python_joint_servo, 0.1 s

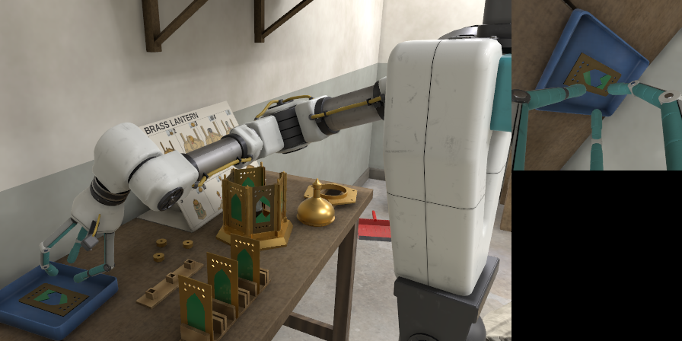R joints 72 7 -93 102 35 -83 80, 603 194 85, 54 17 -82, 78 26 57, 34, tips 0 -23 200, 21 12 200, -21 12 200. Torso joints 351. Base. Camera -82 499 511, 59 -74 -33, -79 -62 -1
arm.servo_j([1.258, 0.120, -1.622, 1.778, 0.613, -1.445, 1.392])
arm.gripper.move(0.034)
arm.move_thumb(0.000, -0.023, 0.200)
arm.move_index(0.021, 0.012, 0.200)
arm.move_middle(-0.021, 0.012, 0.200)
torso.move(0.351)
base.move(0.000, 0.000, 0.000)

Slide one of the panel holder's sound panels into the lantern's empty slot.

arm.servo_j([1.337, 0.185, -1.606, 1.911, 0.766, -1.509, 1.246])
arm.gripper.move(0.035)
arm.move_middle(-0.022, 0.012, 0.200)
